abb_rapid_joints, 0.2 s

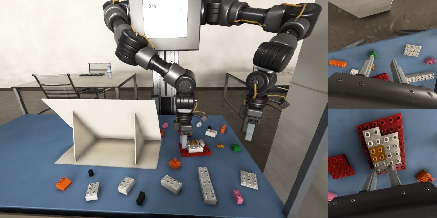R joints 66 -15 -120 62 -59 -11 -103, 417 63 25, 0 0 -100, 100 6 0, 30. L joints 75 39 -107 92 -64 -12 22, 490 306 113, -1 0 -100, 87 -50 0, 46. Torso joints 907. Base. Camera 996 -26 436, -92 1 -38, 2 100 -2
T_ROB_R: MoveAbsJ [65.8,-15.3,-119.9,62.3,-59.4,-10.7,-102.6], vmax, fine, tool0;
T_ROB_R: g_MoveTo 30.3;
T_ROB_L: MoveAbsJ [75.4,39.1,-107.5,92.3,-63.6,-11.9,22.0], vmax, fine, tool0;
T_ROB_L: g_MoveTo 46.3;
Set_torso [906.9];
Set_base [0.0,0.0,0.0];

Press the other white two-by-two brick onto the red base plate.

T_ROB_R: MoveAbsJ [65.8,-15.4,-119.9,62.2,-59.3,-10.7,-102.7], vmax, fine, tool0;
T_ROB_R: g_MoveTo 0.0;
T_ROB_L: MoveAbsJ [75.4,39.0,-107.5,92.2,-63.6,-11.9,22.0], vmax, fine, tool0;
